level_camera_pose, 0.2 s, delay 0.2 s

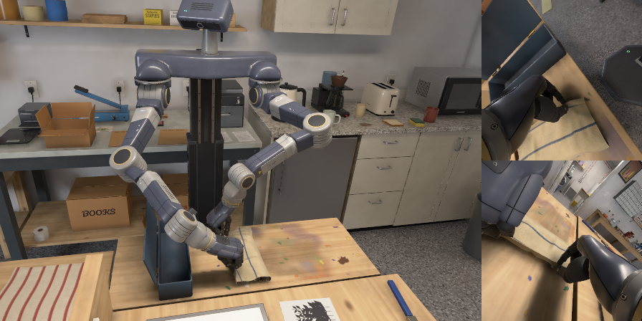R 14 743 789, 20 98 4, 96 -21 19, 0, tips 16 40 123, 16 54 124, 7 45 63, -10 43 56, -22 41 51. L -23 743 943, 29 96 6, 94 -29 19, 0, tips 16 -40 123, 16 -54 124, 6 -45 63, -10 -43 56, -22 -42 51. Base. Camera 777, 2 44 90, 100 -5 0
R503686447520598504596479519000t500500500i500500500m500500500r500500500l500500500 L494686486529596506594471519000t500500500i500500500m500500500r500500500l500500500 B500500500

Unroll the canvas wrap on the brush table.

R503687447520598504596479519000t501508497i501492497r500500499l501499501 L494688486530595506593469519000t500492497i501507497l501500500
